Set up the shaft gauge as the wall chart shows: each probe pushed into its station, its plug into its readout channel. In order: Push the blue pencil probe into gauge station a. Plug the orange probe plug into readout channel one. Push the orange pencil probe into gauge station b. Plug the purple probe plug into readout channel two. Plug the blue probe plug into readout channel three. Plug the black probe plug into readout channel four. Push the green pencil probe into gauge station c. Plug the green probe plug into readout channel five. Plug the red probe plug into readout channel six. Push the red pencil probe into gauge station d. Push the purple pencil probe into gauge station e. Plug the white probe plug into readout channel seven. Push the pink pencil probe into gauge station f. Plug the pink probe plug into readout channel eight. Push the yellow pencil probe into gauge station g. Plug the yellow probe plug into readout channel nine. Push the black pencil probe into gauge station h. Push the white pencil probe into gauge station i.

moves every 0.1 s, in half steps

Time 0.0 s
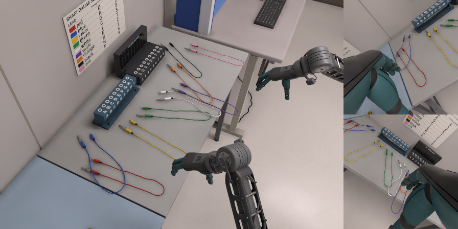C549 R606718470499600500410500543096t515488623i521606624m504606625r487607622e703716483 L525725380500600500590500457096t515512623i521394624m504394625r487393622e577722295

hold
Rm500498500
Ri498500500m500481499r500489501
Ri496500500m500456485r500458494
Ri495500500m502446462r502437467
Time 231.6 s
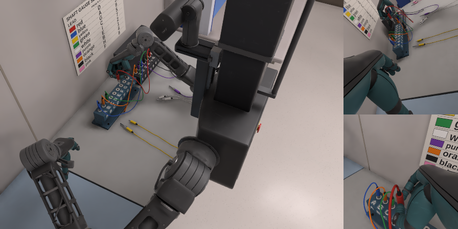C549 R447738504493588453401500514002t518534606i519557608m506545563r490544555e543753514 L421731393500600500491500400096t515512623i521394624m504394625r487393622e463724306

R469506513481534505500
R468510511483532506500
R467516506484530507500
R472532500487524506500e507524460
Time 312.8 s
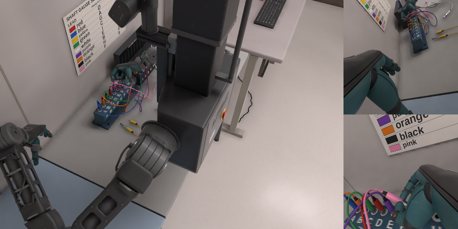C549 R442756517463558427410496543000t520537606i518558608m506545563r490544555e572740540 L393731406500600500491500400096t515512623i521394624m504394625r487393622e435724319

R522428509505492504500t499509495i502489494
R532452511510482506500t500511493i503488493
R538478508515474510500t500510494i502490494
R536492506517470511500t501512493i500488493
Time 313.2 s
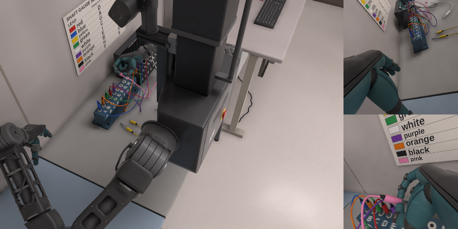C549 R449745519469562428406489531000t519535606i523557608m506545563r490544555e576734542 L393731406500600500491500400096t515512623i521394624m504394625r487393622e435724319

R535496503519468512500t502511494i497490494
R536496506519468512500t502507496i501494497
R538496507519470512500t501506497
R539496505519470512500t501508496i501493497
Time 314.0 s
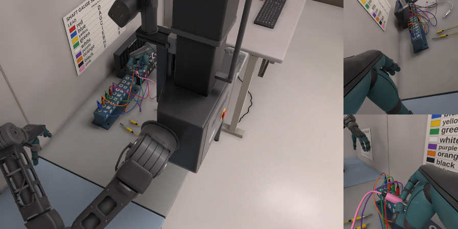C549 R465744522487577437406470483001t520536606i519557608m506545563r490544555e579736539 L392731406500600500491500400096t515512623i521394624m504394625r487393622e435724319

R538500507519468512500t501510495i501492496
R538504507519468512500t501508496i501493497
R536510508520470510500t501509494i501492496
R533516509518470509500t501506497i501495498
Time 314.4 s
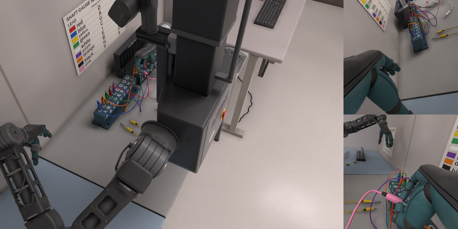C549 R475745524493586449418466454000t520536606i518557608m506545563r490544555e579735539 L392731406500600500491500400096t515512623i521394624m504394625r487393622e435724319

R531518508517470511500
R529522509519468512500t501507496i501494497
R524528510519468512500i501495497
R522530511519470512500
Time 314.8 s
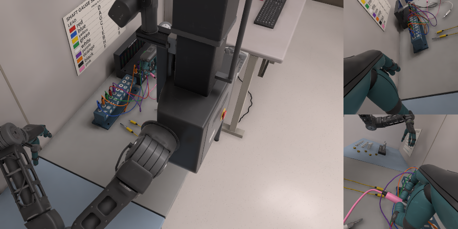C549 R480750526496591459432467434001t520536606i518558609m506545563r490544555e579735539 L392731406500600500491500400096t515512623i521394624m504394625r487393622e435724319

R522530511520470510500
R522530509520470510500t500506497
R520530510519470512500
R520532508519470512500
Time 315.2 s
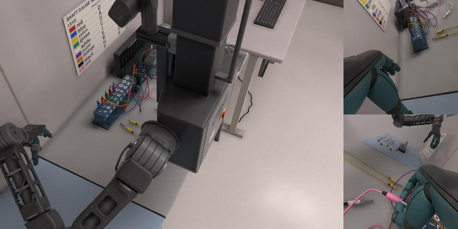C549 R486758529495596473454474415001t520536606i518558608m506545563r490544555e579734540 L392731406500600500491500400096t515512623i521394624m504394625r487393622e435724319

R520532508519470512500
R522532511519470512500
R522532511519470512500
R522532509520470510500
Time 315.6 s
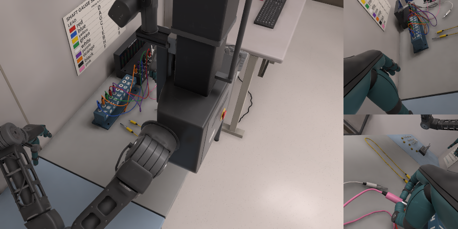C549 R490764531491598484474483405001t520536606i518558608m506545563r490544555e581734539 L392731406500600500491500400096t515512623i521394624m504394625r487393622e435724319

R522532509520470510500
R522532511519470512500
R520534510517472511500
R517548507512480507500
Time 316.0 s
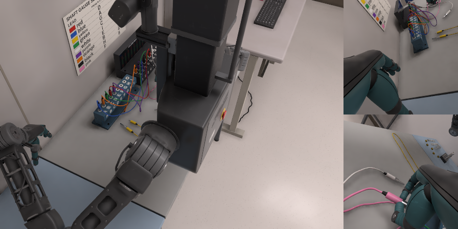C549 R495772534484599497500497400001t520536606i518558608m506545563r490544555e583733538 L392731406500600500491500400096t515512623i521394624m504394625r487393622e435724319

R511560504506490502500
R506558502
R501546503t501508496i501493497
R500530500t501509495i501492496
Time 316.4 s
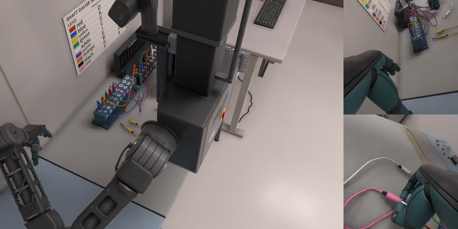C549 R496784535483599499505500400000t520536606i518558608m506545563r490544555e584734536 L392731406500600500491500400096t515512623i521394624m504394625r487393622e435724319

R500520500t500506497i501494498
R500516500
R500514500
R500512500501500503500
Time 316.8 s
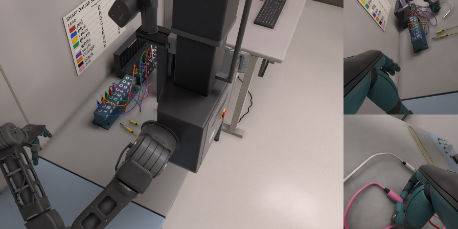C549 R496788535484599499505500400001t521536606i518558609m506545563r490544555e584735536 L392731406500600500491500400096t515512623i521394624m504394625r487393622e435724319

R500510500t500505497i501496498
R500510500500500500500t500502500i500498500
R500508500t500499501i500501501
Rt500496502i499503501
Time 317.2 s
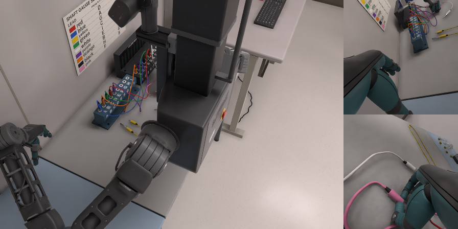C549 R496789535483599499505500400001t520535605i518558608m506545563r490544555e584735536 L392731406500600500491500400096t515512623i521394624m504394625r487393622e435724319

Rt500495502i499505501
Rt499493500i499510500m500499505r500498504
Rt497492501i498510501m500498507r500499505
Rt497491502i499509501m500498507r500499505
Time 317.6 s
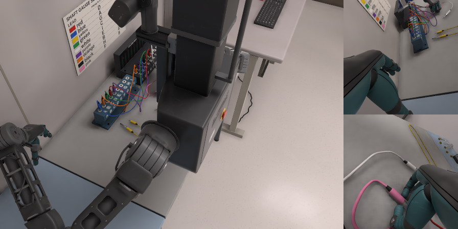C549 R496789535483599499505500400009t520530606i518564607m506544566r490542558e584736536 L392731406500600500491500400096t515512623i521394624m504394625r487393622e435724319

R501502498t497494501m500500506r500499505
R501486498t498498500m500501505r500498506
R501470498t500504499i500497500m500501502r500499504
R502468501501500509500t501510497i501491497m500500498r500500499
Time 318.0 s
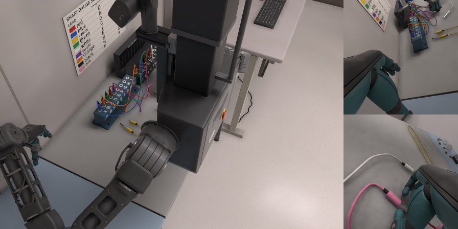C549 R496786535483599499505500400016t516525606i517569608m506543574r490541565e584735536 L392731406500600500491500400096t515512623i521394624m504394625r487393622e435724319

R504476500499500519500t502514496i502487495m500500497r500500497
R507484499498500527500t500499500i500499500m500500501r500499501
R507488499498500532500t500500501i500499501m500500501r500499500
R506492500497500533500t500493502i499506503m500500502r500500502
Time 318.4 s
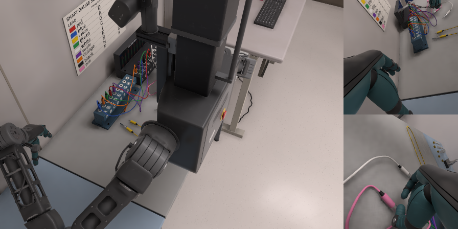C549 R497781535465594499505500400006t517532605i518562606m506543573r490540565e591737527 L392731406500600500491500400096t515512623i521394624m504394625r487393622e435724319

R506492500497500533500t500496501m500500502
R506492500497500533500r500500502
R506492500499500534500t500499501
R506492500499500534500
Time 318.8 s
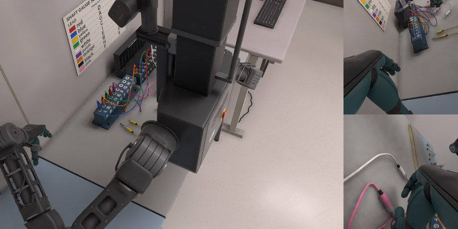C549 R497779535442581498505500400011t517528606i518566607m506543574r490540566e596741515 L392731406500600500491500400096t515512623i521394624m504394625r487393622e435724319

R504492500498500532500
R504494500498500527500
R504494500499500525500
R503496499499500519500
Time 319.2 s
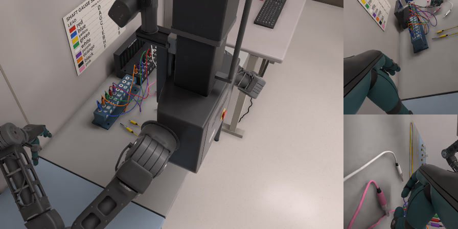C549 R498777535426567497505500400011t517528607i518566607m506543574r490540566e597744505 L392731406500600500491500400096t515512623i521394624m504394625r487393622e435724319

R502498501499500513500
R500498500499500508500
R500500500
hold
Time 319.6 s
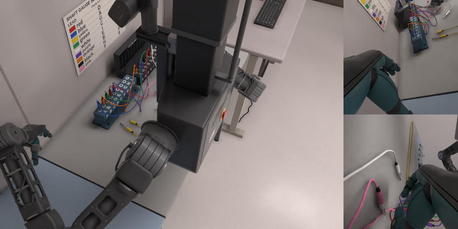C549 R498776535421561497504500400011t517528607i518566607m506543574r490540566e597746502 L392731406500600500491500400096t515512623i521394624m504394625r487393622e435724319

hold
R500508500500504494500
R500514500500508489500
R500520500501510487500
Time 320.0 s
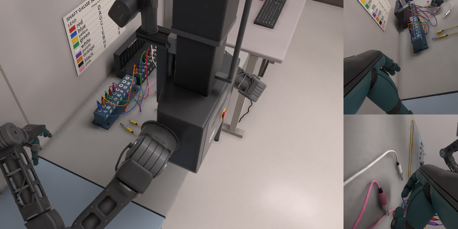C549 R498778535424565499502500400011t517528607i518566607m506543574r490540566e598745502 L392731406500600500491500400096t515512623i521394624m504394625r487393622e435724319

R500524500501510486500
R500528500500508489500
R500532500500504494500
R501530498
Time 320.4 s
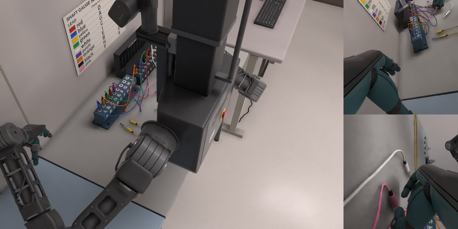C549 R498785535429571503496501400011t517528607i518566607m506543574r490540566e598745502 L392731406500600500491500400096t515512623i521394624m504394625r487393622e435724319

R501524498
R500514500
hold
hold
